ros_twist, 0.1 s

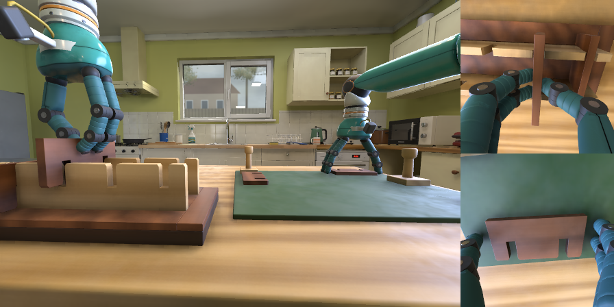R 545 -554 24, 1 1 -100, 42 91 1, 126, tips 0 -75 145, 12 74 147, -12 74 147. L 488 73 105, -2 -4 -100, 40 91 -5, 3, tips 0 11 144, 12 -10 146, -12 -9 146. Base. Head -21 4. Camera 181 -32 109, 93 -35 -8, -35 -94 0

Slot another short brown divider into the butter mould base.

right_twist: {linear: {x: 0.000, y: 0.000, z: -0.009}, angular: {x: 0.00, y: 0.00, z: 0.00}}
right_gripper: {position: 0.126}
right_thumb: {thumb_x: 0.000, thumb_y: 0.000, thumb_z: 0.000}
right_index: {index_x: 0.000, index_y: 0.000, index_z: 0.000}
right_middle: {middle_x: 0.000, middle_y: 0.000, middle_z: 0.000}
left_twist: {linear: {x: -0.006, y: -0.003, z: -0.074}, angular: {x: 0.00, y: 0.00, z: 0.00}}
left_gripper: {position: 0.000}
left_thumb: {thumb_x: 0.000, thumb_y: 0.000, thumb_z: 0.000}
left_index: {index_x: 0.000, index_y: 0.000, index_z: 0.000}
left_middle: {middle_x: 0.000, middle_y: 0.000, middle_z: 0.000}
cmd_vel: {linear: {x: 0.000, y: 0.000}, angular: {z: 0.00}}
head: {pan: 0.00, tilt: 0.00}
